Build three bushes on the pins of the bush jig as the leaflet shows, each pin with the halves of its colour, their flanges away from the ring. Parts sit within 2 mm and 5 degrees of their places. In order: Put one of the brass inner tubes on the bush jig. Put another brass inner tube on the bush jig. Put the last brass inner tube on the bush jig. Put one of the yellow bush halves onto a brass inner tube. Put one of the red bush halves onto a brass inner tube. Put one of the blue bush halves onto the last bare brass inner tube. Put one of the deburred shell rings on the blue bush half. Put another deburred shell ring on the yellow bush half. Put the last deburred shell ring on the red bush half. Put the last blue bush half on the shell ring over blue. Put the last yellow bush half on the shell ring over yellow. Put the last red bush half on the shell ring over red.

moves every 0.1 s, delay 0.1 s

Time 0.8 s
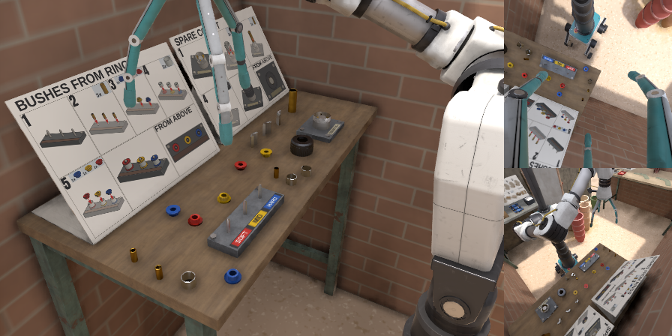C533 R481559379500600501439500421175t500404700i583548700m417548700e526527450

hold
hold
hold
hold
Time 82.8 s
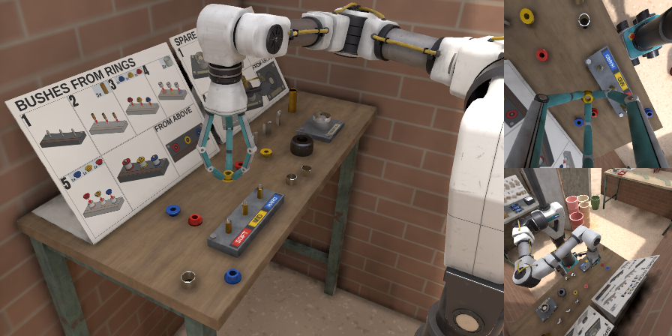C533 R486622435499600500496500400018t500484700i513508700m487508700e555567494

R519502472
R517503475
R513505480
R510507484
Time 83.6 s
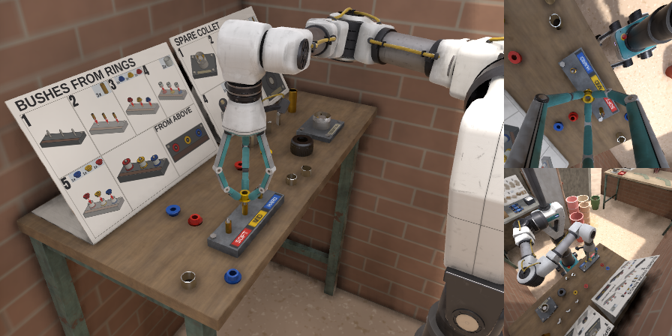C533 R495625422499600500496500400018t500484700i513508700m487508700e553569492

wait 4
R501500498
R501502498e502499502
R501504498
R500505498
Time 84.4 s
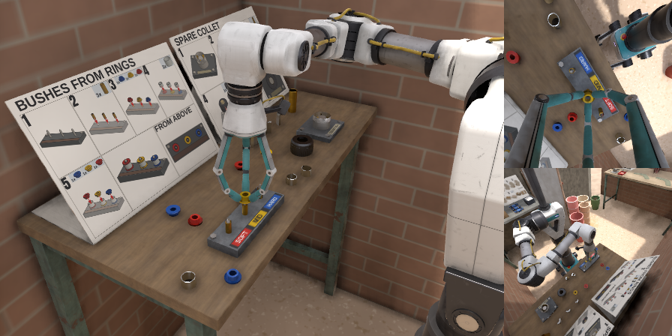C533 R495626422499600500496500400018t500484700i513508700m487508700e553569492

R500505498
R500504498
hold
R500501498
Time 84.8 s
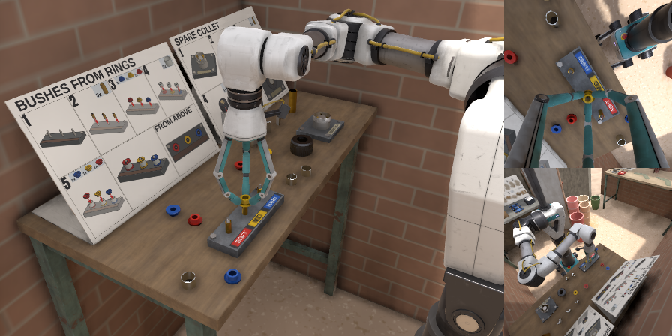C533 R495628421499600500496500400018t500484700i513508700m487508700e553569492

R501501499
R501501499
hold
R500500499
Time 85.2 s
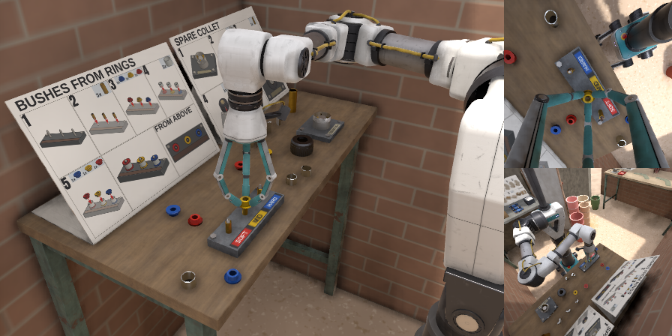C533 R495629421499600500496500400018t500484700i513508700m487508700e553570492

hold
R500501499
hold
R500502498
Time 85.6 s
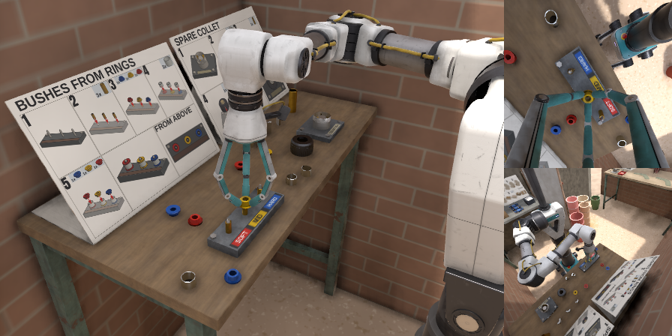C533 R495629421499600500496500400018t500485700i513508700m487508700e553570492

R500499499t500500499
hold
hold
hold
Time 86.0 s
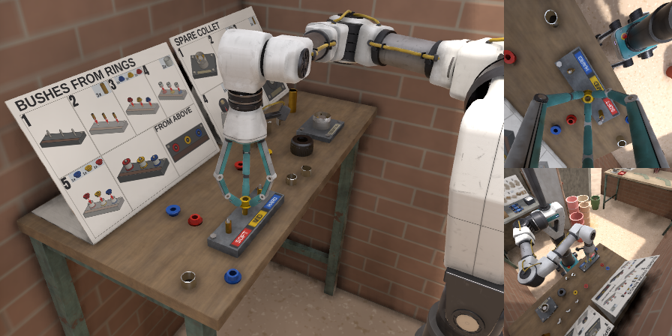C533 R495629421499600500496500400018t500483699i513507699m487507700e553570492

Rt500503500m506498498
Rt500504500
hold
R500499498
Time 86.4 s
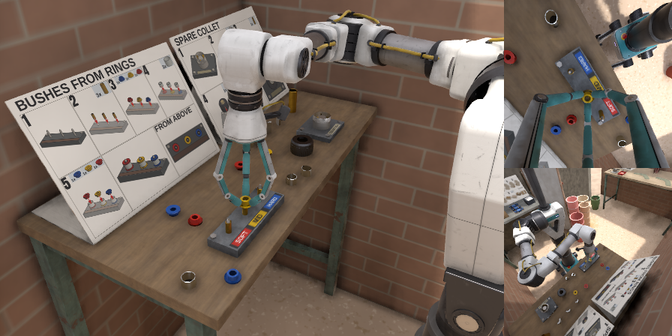C533 R495629421499600500496500400018t500484700i513507699m487507700e553570492

hold
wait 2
R500500498
hold
hold
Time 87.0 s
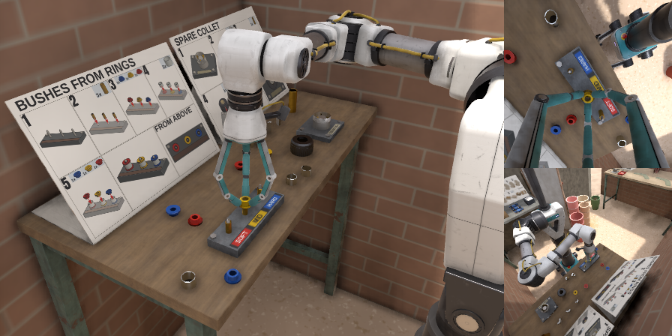C533 R495629421499600500496500400018t500484700i513507699m487507700e553570492

R500500499
R500501499
hold
R500501498
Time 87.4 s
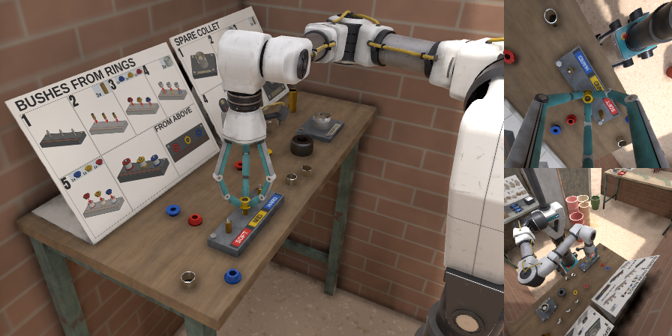C533 R495629421499600500496500400018t500484700i513507699m487507700e553570492

R501501498
R501501498
R501501499
R501501499t500501499
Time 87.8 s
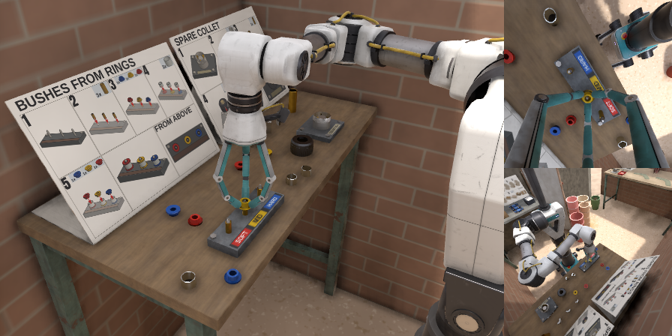C533 R495630421499600500496500400018t500484700i513507699m487507700e553570492

R501502499t500502499
Rm505498498
R500502499t500504498
R500502498t500505498
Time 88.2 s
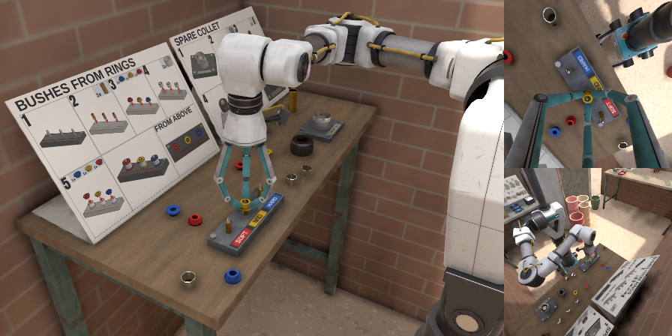C533 R495631421499600500496500400018t500484700i513507699m487507700e553571492

R500503498
R500504498
R500505498
R500505498
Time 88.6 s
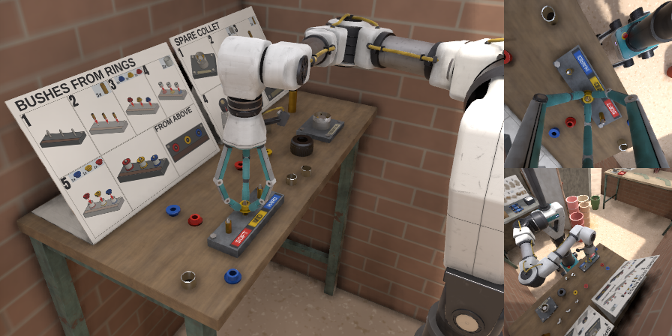C533 R495632421499600500496500400018t500484699i513507699m486507700e553571492

R500505498
R500505498
R500504498
R500503499
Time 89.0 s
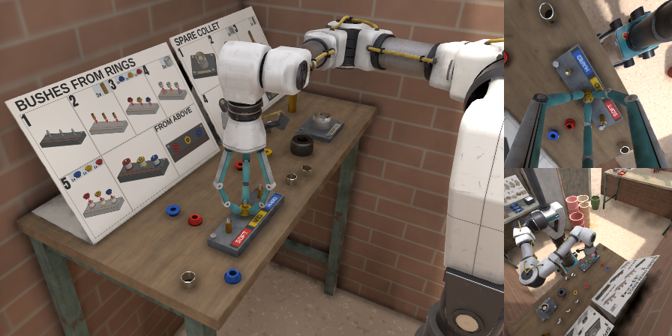C533 R495634421499600500496500400018t500484699i513507699m486507699e553573492

R500502499
R501502499
hold
R501501499
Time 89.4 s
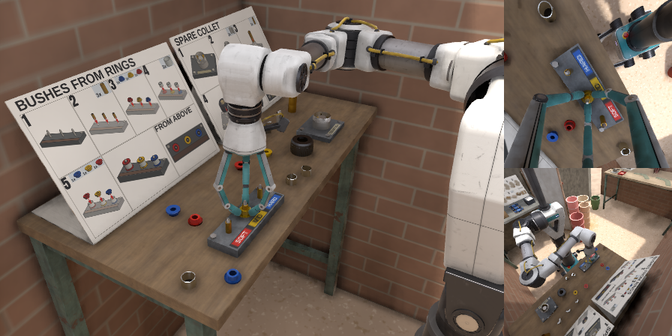C533 R495635421499600500496500400018t500484699i513507699m486507699e553573492

hold
hold
R500500498
hold
R500501498
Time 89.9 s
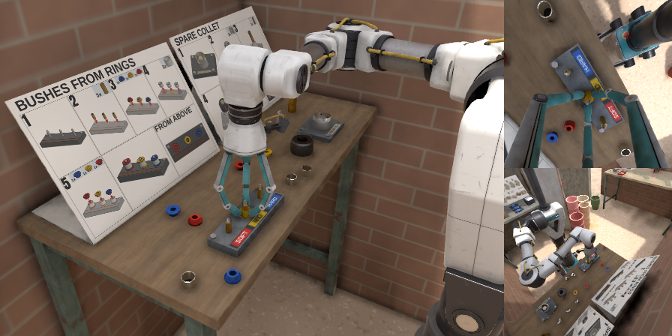C533 R495635421499600500496500400018t500485699i513508699m486507699e553574492

hold
hold
Rt500500501i497499499m503499499
Rt500501500i499500500m501500500
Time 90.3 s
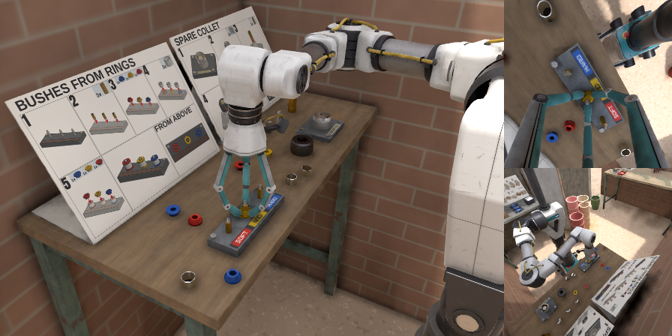C533 R495635421499600500496500400018t500484699i513507699m486507699e553574492

Rt500500499i501501500m499501500
Rt500499499i502501500m498501500
Rt500498500i502502500m498502500
Rt500497500i503502500m497502500
Rt500492500i507504500m493505500
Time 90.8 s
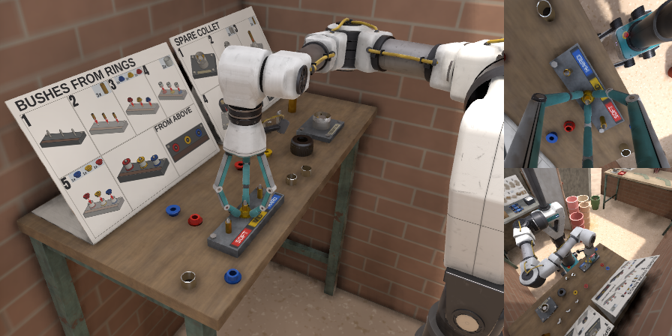C533 R495636421499600500496500400022t500482699i515509699m485508699e553574492

R500499499t500491500
Rt500496500m496502500
Rt500501501
hold
Rm501500500
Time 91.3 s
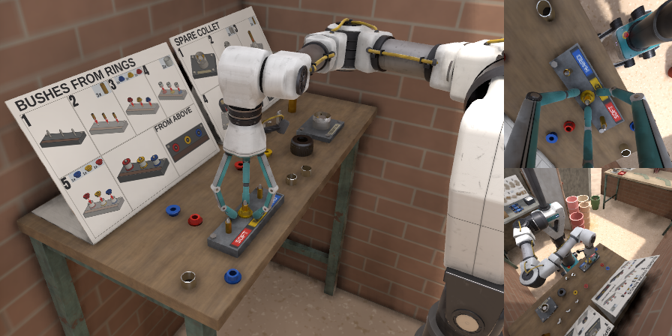C533 R495636421499600500496500400037t500475699i521512699m478512699e553574492

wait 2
R500497499
R500495499
R500490499
R500486499
R500481498
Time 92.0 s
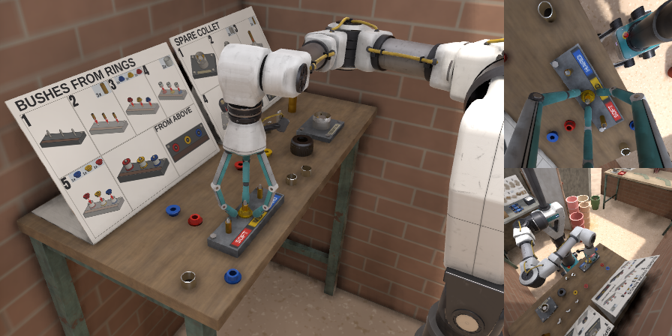C533 R495634421499600500496500400036t500476700i521512699m479512699e553573492

R498478498
R490478498
R481481499
R472488498
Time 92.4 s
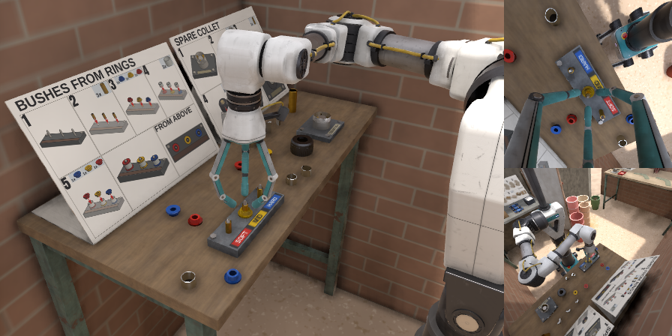C533 R494628421499600500496500400036t500476700i521512699m479512699e552570492

R465494498
R462498498
R460500498
R461503498
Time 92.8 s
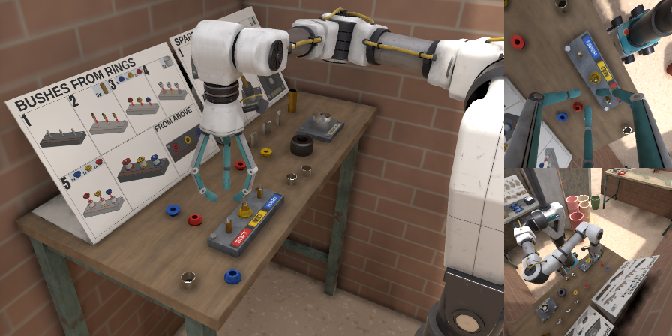C533 R484625421500600500496500400036t500476700i521512699m479512699e547568487

R463508498500501500500
R472516499
R481524499
R491527500
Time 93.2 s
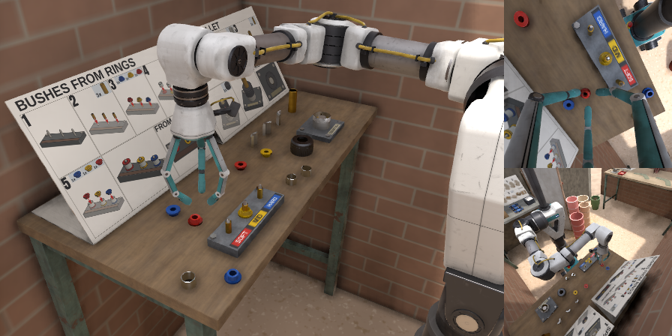C533 R471628421500600499495499400036t500476700i521512699m479512699e541569480

R497526500
R500522499
R501519498e502508501
R501514498
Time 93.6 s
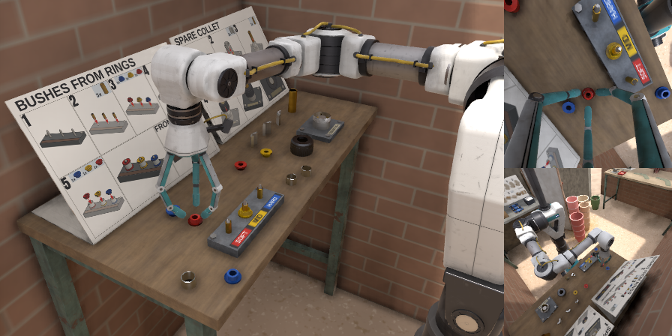C533 R469637422500600499495499400036t500476700i521512699m479512699e540573480

R501509498
hold
hold
hold
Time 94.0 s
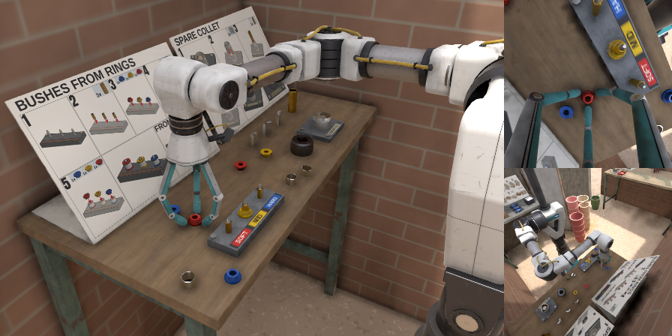C533 R469641421500600499495499400036t500476700i521512699m479512699e541575480

hold
R500498499t500502499i499500500
Rt500506498i494497498m506496498
R499497499t500501500i499500501m501499501
Rt500501500i498499500m502499500
Rt500498501i501501501m498501501
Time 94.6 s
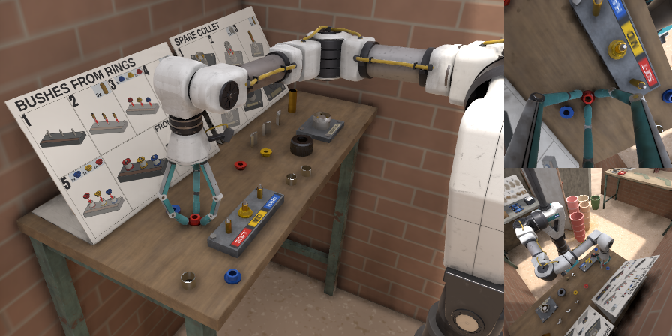C533 R469640421500600500495500400028t500480698i518511698m482510698e541575480

hold
hold
Rt500504500i497498501m503498501
hold
Rt500504500m504498500
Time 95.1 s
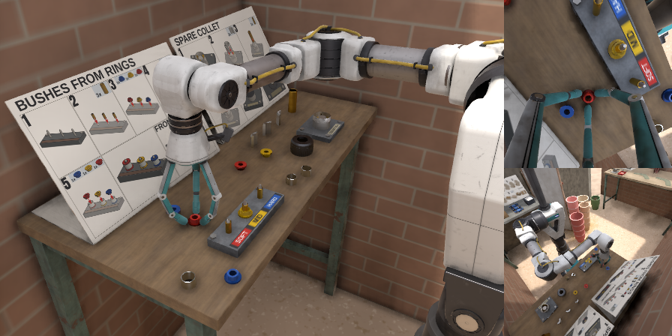C533 R469640421500600500495500400027t500480699i518511700m482510700e540575480

Rt500503500i496497500m505497500
Ri495497499
hold
Rt500502500i495497499m504498499
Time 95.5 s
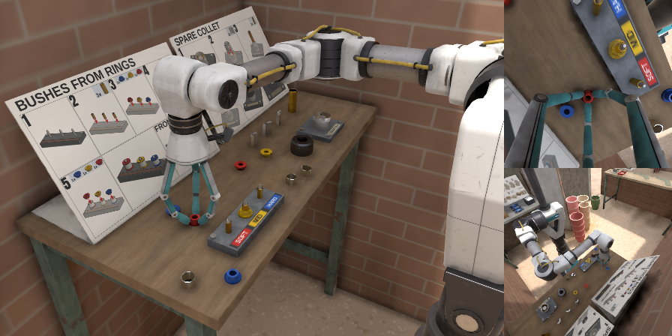C533 R469640421500600500495500400020t500484699i514508700m486508700e540575480

Rt500503500i495497499m506498498
Rt500504500i494497499m508497498
hold
Rt500505499i493496498m508498498
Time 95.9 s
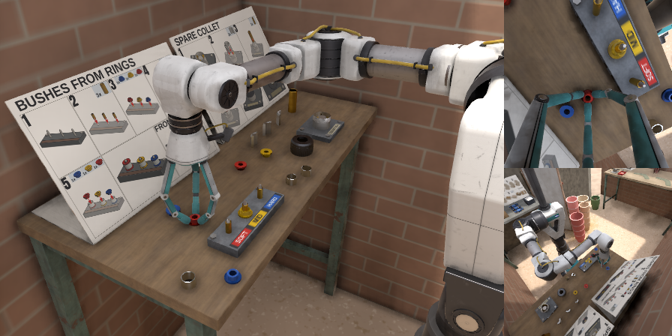C533 R469640421500600500495500400018t500484700i514508700m487507700e540574480

R501500499t500505498i493497498
hold
hold
R500498499
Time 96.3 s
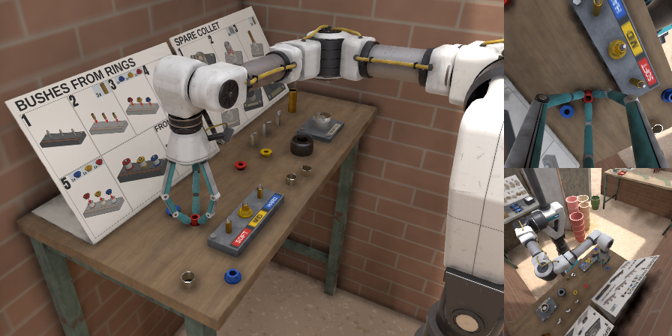C533 R469640421500600499495499400017t500485700i514508700m488508700e540574480

R500496499
R500492499
R500487499
R500483499
